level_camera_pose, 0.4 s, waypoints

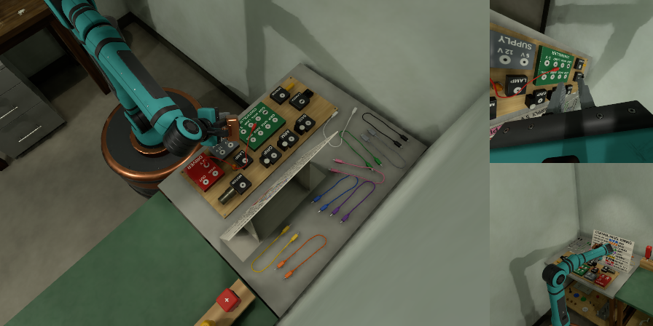R -121 832 553, 42 64 65, 1 -71 70, 24. Camera 1019, -6 90 43, 100 7 0
R470708388542564565501429570024

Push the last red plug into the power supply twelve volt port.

R478713393538565566459448575024
